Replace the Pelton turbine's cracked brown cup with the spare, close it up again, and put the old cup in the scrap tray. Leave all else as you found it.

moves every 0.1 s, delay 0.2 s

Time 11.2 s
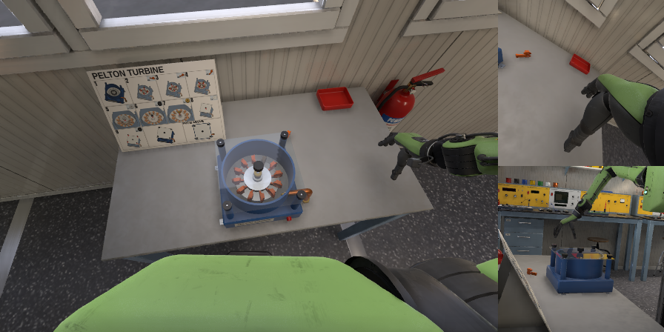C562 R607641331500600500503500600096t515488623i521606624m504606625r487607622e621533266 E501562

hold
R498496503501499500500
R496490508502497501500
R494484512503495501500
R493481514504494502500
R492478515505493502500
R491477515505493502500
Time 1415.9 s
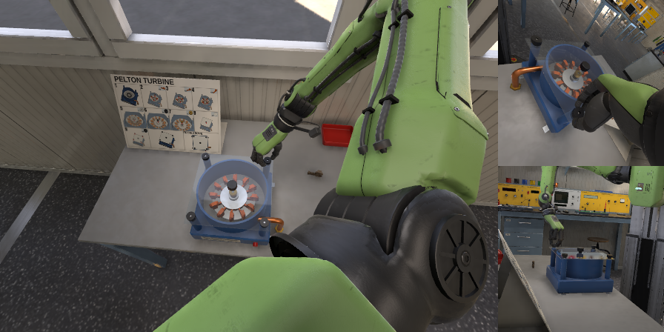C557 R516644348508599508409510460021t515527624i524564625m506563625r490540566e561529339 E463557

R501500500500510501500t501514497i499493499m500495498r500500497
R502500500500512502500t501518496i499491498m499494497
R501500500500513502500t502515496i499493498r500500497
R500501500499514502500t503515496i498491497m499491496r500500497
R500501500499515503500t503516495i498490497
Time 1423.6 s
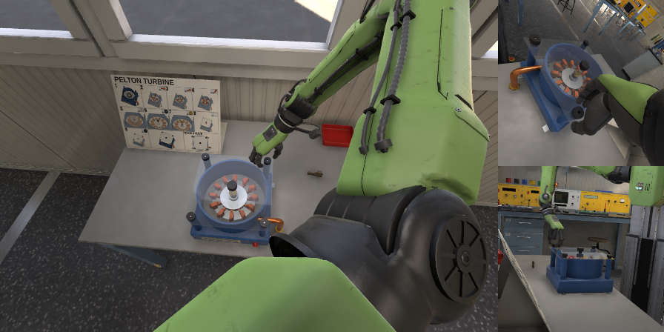C557 R516644348508599509409511460040t515519624i524574625m506574625r490541566e561529338 E463557

Rt500504500i500496500m500496500
Rt500505500i500495500
Ri500495500m500496500
Rt500504500i500495500m500496500
Rt500503500i500495500m500496500
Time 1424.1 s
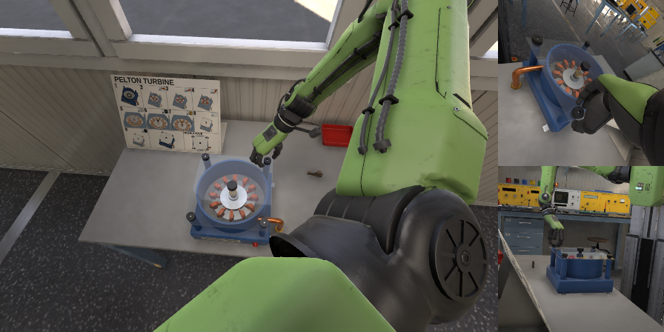C557 R516644348507599509409511459031t515524624i524569625m506570625r490541566e561529338 E463557

Rt500503500i500495500m500496500
Rt500503500i500495500m500496500
Rt500504500i500499500m500496500
Rt500504500m500496500
Rt501500500i499498499m501500500
Rt501507498i499493498m500497498r500500499
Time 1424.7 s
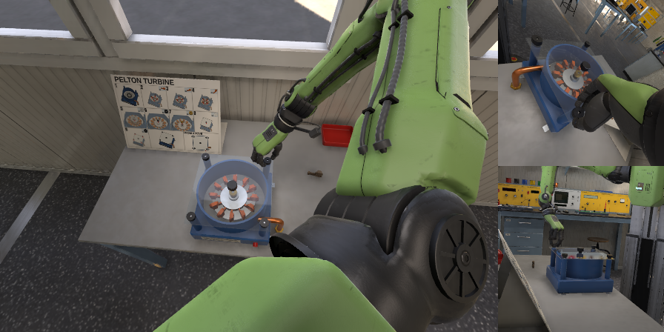C557 R516644348507599509409510459021t515528625i524564626m506564626r490541566e561529339 E463557

Rt501515496i499490498m499493497r500500497
R500500500500501500500t502521493i498488496m499490496
R500500500500505500500r500500497
R500500500500510501500t502521493i498488496r500500497
R500500500499513502500m500491497
R500500500499513502500r500500497
R500501500499514502500
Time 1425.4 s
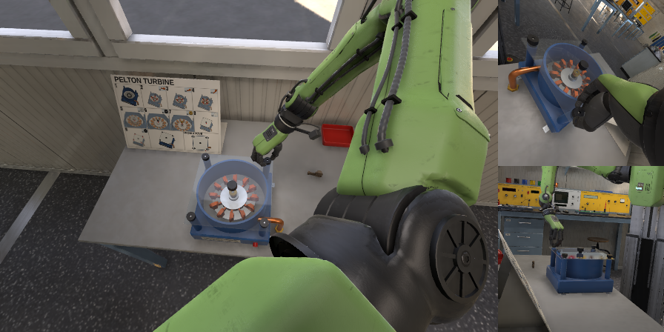C557 R516644348508599508406510466018t515529624i524562625m506563625r490541562e563529338 E463557

R500501501499515503500m499490496r500501497
R501501501498515503500
R501501501498515503500
R500501501498516503500t505520494m500490496r500501498
R500501501498517503500
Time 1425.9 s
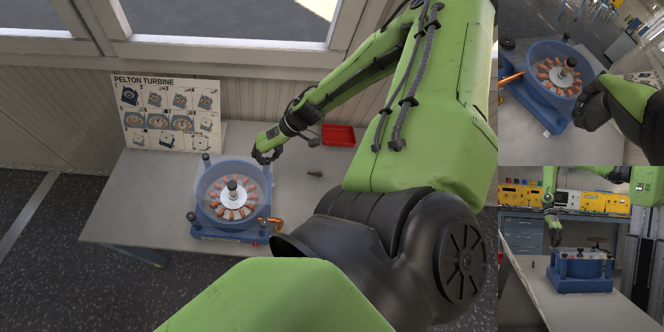C557 R515644348504600503400504494017t513530624i524562625m506563625r490542557e573533334 E463557

R501502501497517502500
R501502501498517502500
R500503501499517502500
R500503501500517501500
R500503501501518500500
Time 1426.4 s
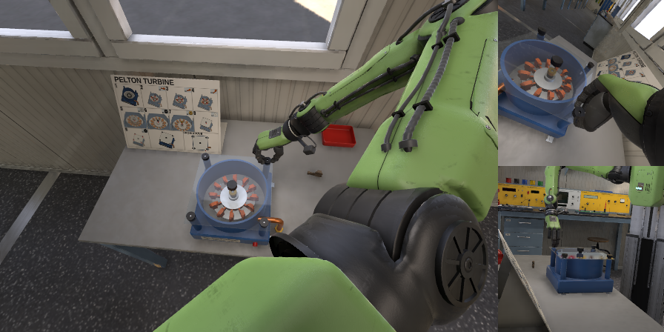C557 R515644348500600499403500524017t514529624i524561625m506562624r490542556e581538330 E463557

R500502500502518499500
R501501500501518499500
R501500500499517500500
R501500501497517500500t504522493i498491498m500492497r500501500
R501500501496517500500
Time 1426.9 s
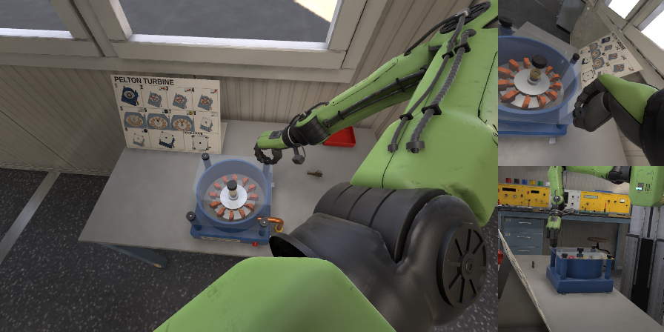C557 R515644349500600501416500554017t514529624i524560625m506561624r490542556e583540328 E463557

R500500501497517499500
R500500500497517497500
R500500500498516497500
R499500500499515497500
R499501500500515498500
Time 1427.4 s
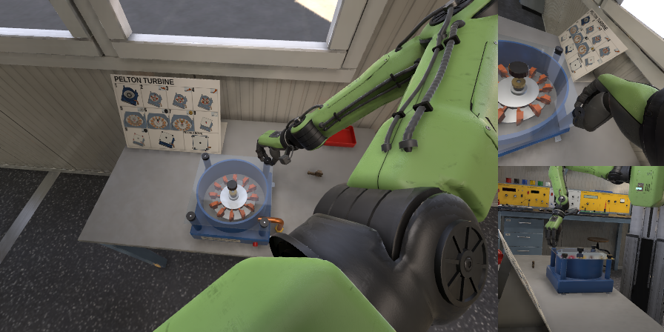C557 R515644349501600495436505577017t515529624i524561626m506562625r490543556e575535333 E463557

R500501499502515498500
R500501499502515499500
R500501499503514500500
R500501499503513501500
R500501499503511502500
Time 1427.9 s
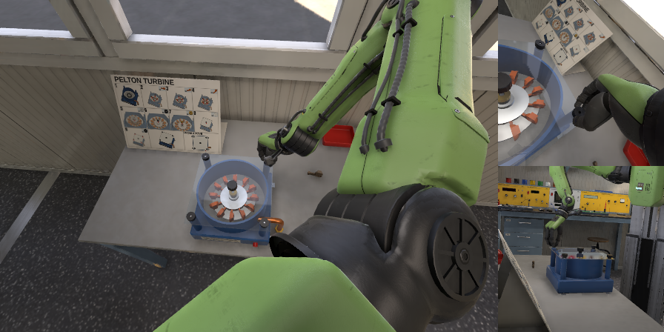C557 R515644349502600496460504591017t515529624i524561626m506562625r490543556e561531339 E463557

R500501499501507502500
hold
hold
hold
Rt505521493i498489496
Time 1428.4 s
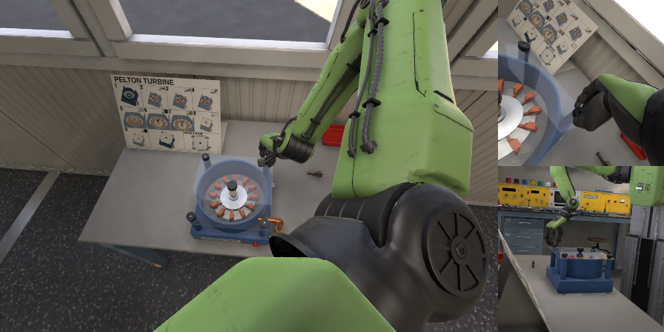C557 R515644349499600499472501596017t514530624i524561626m506562625r490543556e556531341 E463557

Rt502511497i499495498m500495498
Rt499500500i499500500m500499500
Rt500499500i500502500m500501500
Rt500497500i500503500m500503500
Rt501497500i500504500m500504500
Rt501493500i500510500m500508500r500499502
Rt501493500i499511500m500510500r500499505
Ri499507499m500506500r500499505
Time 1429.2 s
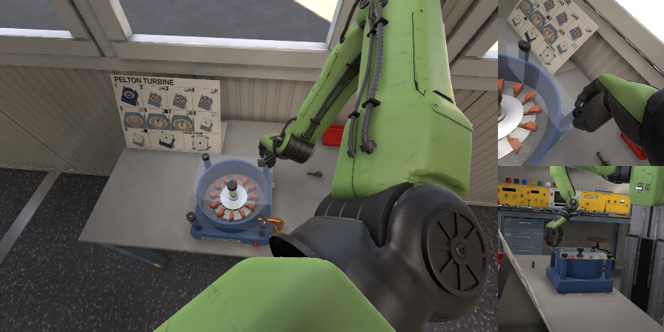C557 R515645349500600499472501596025t514526624i525566626m506567625r490543556e555532341 E463557

Rr500499505
Rr500499505
R500500501500497499500r500499504
R500500501499493498500r500499503
R500500500498489498500
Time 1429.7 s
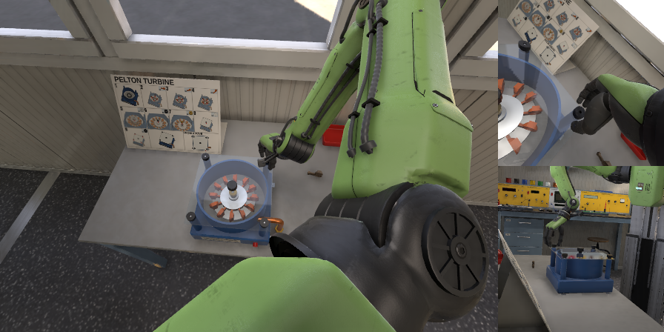C557 R515645349500600499472501596040t515520624i524574625m506574625r490541564e556532341 E463557

R500499500497487499500
R500499500497486500500
R500500500498485501500
R500500500498485501500
R500499501499485502500
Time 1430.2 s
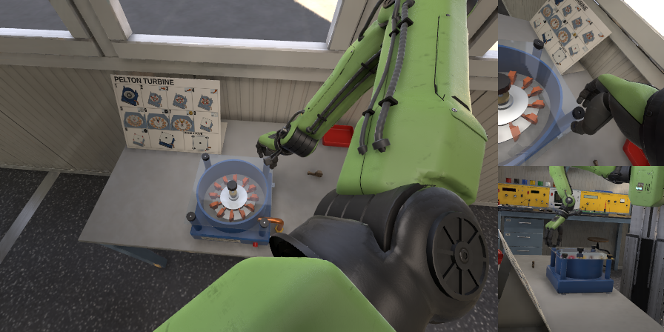C557 R515644349503600495452506587040t515520624i524574625m506574625r490540566e568533336 E463557

R500499500501484503500
R500500500502484503500
R500500499503484502500
R500501499504483501500
R500501500504483500500
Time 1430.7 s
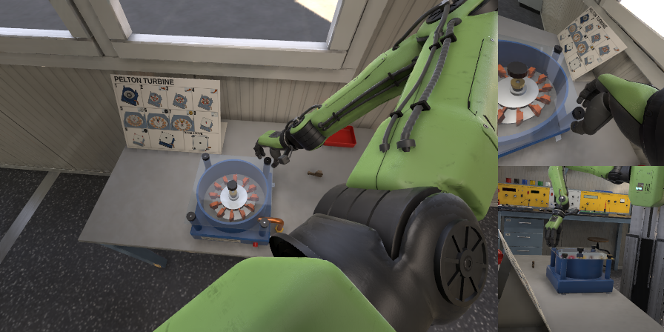C557 R515644349501600496428503570040t515520624i524574625m506574625r490540566e581538329 E463557

R500501500502483500500
R500501500501483500500
R500501500499483501500
R500501500498483501500
R500500500498483500500
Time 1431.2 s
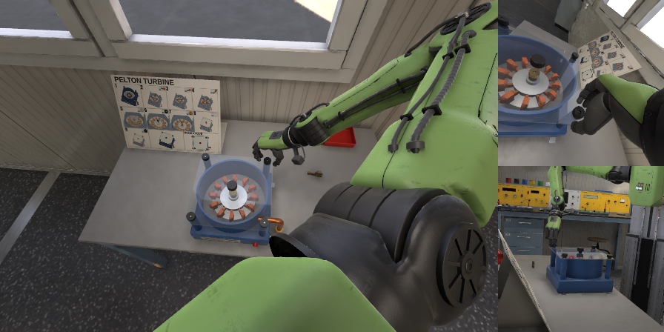C557 R515645348500600501410500544040t515520624i524574625m506574625r490540566e583540328 E463557

R500498500500483499500
R499498499501483499500
R499498499502483498500
R500499499502484497500
R500499499502484497500
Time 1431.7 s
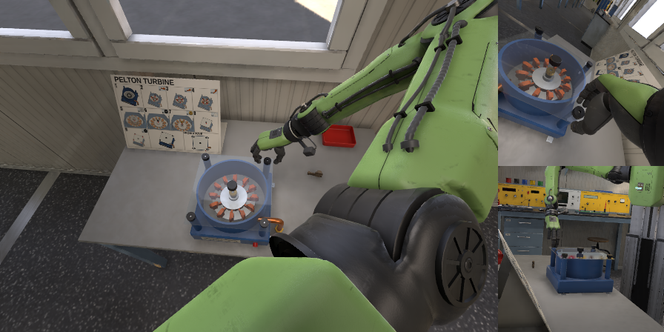C557 R515644348501600500401501514040t515520624i524574625m506574625r490540566e578536331 E463557

R499499500502484497500
R499499500502484497500
R499499499502485497500
R500500499502486497500
R500500499501486497500
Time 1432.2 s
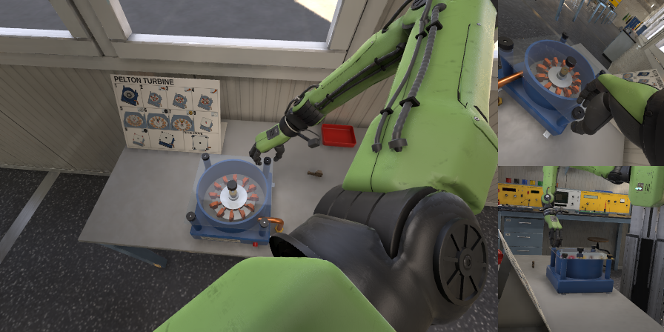C557 R516644348505600505401506485040t515520624i524574625m506574625r490540566e569531335 E463557

R499500500501487498500
R499499500501487498500
R499500500500490499500
R500500500
hold
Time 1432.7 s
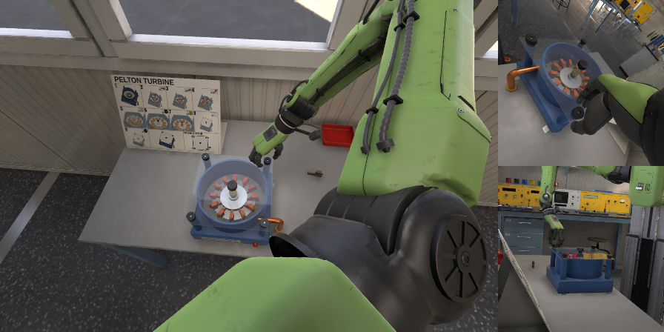C557 R516644348508599509408510461040t515520624i524574625m506574625r490540566e561529338 E463557

hold
Rt500505500i500496500m500495500
hold
Rt500505500i500496500m500495500
Rt500504500i500496500m500495500
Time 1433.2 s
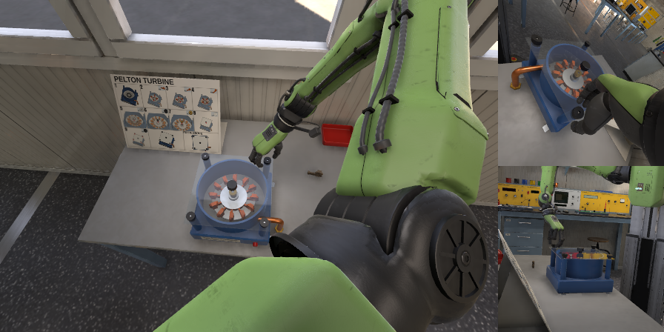C557 R516644348507599509409510459035t515522624i524572625m506571625r490540566e561529338 E463557

Rt500504500m500495500
Rt500504500i500496500m500495500
Rt500504500i500496500m500495500
Rt500499500i500496500m500495500
Ri500496500m500498500
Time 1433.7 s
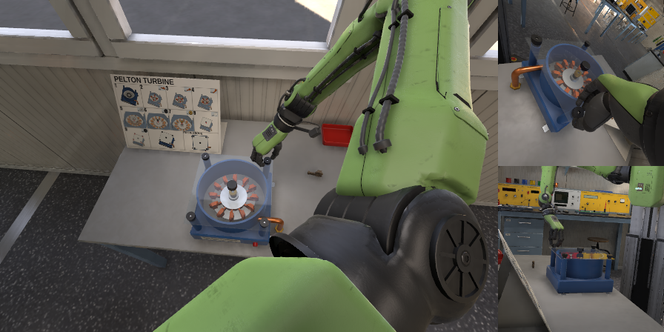C557 R516644348507599509409510460023t515528624i524566625m506564625r490540566e561529338 E463557

Rt500504499i500499500m500498499
Rt501513497i499496499m500495498r500500498
Rt502521494i499493497m500491496r500500497
R501500499500502500500t502522493i499491497m500490495
R500500499500507501500i499490497m499489495r500500497
R500500499499512501500r500500497
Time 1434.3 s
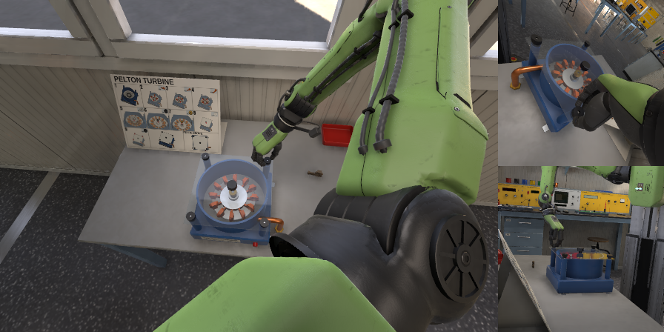C557 R516644348507599509409510460018t515530624i524564625m507562625r490540563e561529338 E463557

R501500499499514502500
R500500500499514503500r500500497
R500500500499514503500
R501500500499515502500t503517495i498492498m500491497r500501497
R501500500498515502500t503519494i498491497m500490496
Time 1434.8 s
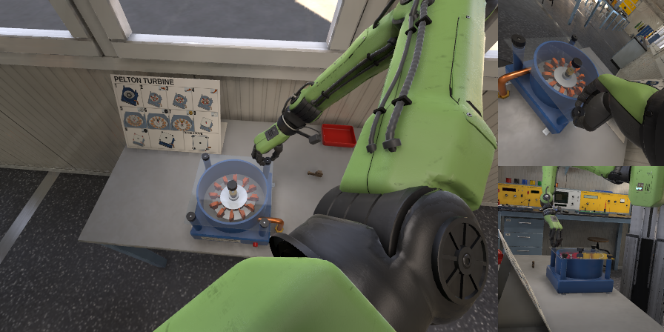C557 R516644348506600506402507480017t514530624i524563625m506561625r490540559e568531336 E463557

R500501500498516503500t503516495i498492497m500490496r500501498
R500501500498516504500t503518494i498490497m500489495r500501499
R501501500498517503500t503520493r500501499
R501502500497517503500r500501499
R500503500498517502500
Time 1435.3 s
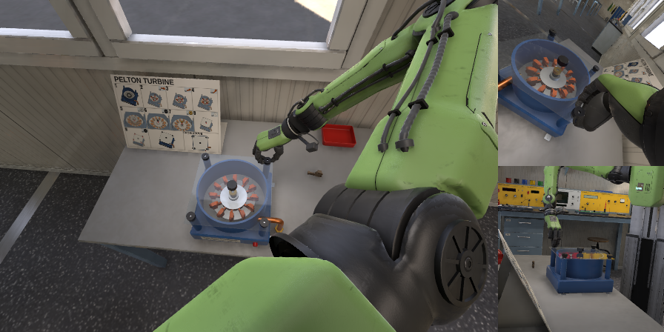C557 R515644348501600501401501512017t515530624i523564625m506561625r490542556e577536331 E463557

R500503500499517501500t502520494
R500503500501517500500
R500502499502518499500
R500501499502518499500
R501501500500517500500
